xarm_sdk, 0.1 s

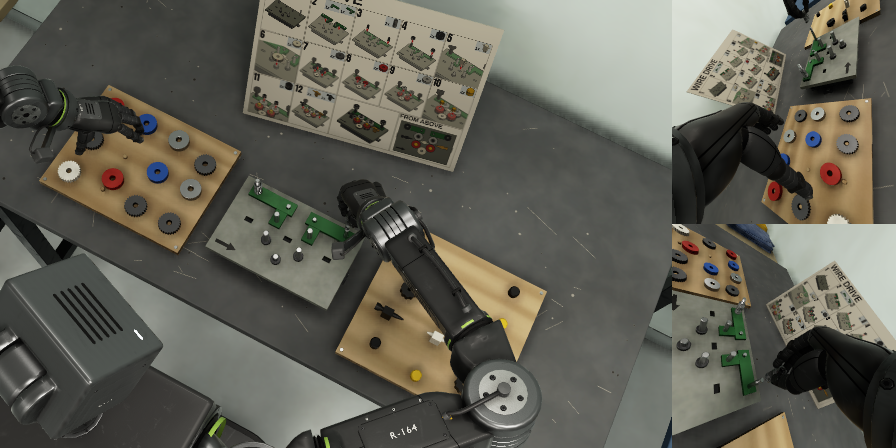R 530 -133 147, 1 1 -100, 70 71 2, 7, tips 12 30 105, 20 49 105, 5 50 105, -9 36 47, -19 35 43. L 450 281 144, 0 0 -100, -71 71 0, 81, tips 13 10 103, 18 -89 104, 3 -90 105, -11 -90 102, -24 -88 86. Base. Camera 34 -251 1396, 35 10 -93, 46 -89 8
right.set_servo_cartesian([530.1, -132.8, 146.8, 179.1, -0.1, 135.3])
right.set_gripper_position(70)
right.move_thumb(12.4, 30.1, 104.6)
right.move_index(20.3, 48.8, 105.1)
right.move_middle(5.0, 50.0, 105.4)
right.move_ring(-8.8, 35.8, 47.5)
right.move_little(-18.6, 35.1, 42.8)
left.set_servo_cartesian([450.1, 281.3, 143.9, 179.9, -0.1, -135.0])
left.set_gripper_position(850)
left.move_thumb(12.7, 10.4, 103.3)
left.move_index(17.7, -89.1, 104.2)
left.move_middle(3.3, -89.6, 105.2)
left.move_ring(-10.5, -90.1, 102.1)
left.move_little(-23.7, -88.0, 85.7)
base.move(0.0, 0.0, 0.0)

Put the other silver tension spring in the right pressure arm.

right.set_servo_cartesian([531.0, -130.2, 138.2, 178.8, 0.0, 135.5])
right.set_gripper_position(0)
right.move_thumb(12.4, 38.1, 101.6)
right.move_index(19.3, 46.8, 104.1)
right.move_middle(5.0, 44.0, 102.4)
right.move_ring(-9.0, 35.1, 48.1)
right.move_little(-18.3, 35.1, 42.7)
left.set_servo_cartesian([450.2, 280.9, 143.9, 179.9, -0.1, -135.0])
left.move_thumb(12.7, 10.3, 103.3)
left.move_index(17.7, -89.0, 104.3)
left.move_middle(3.3, -89.5, 105.2)
left.move_little(-23.7, -87.9, 85.7)
base.move(0.2, 0.1, 0.0)
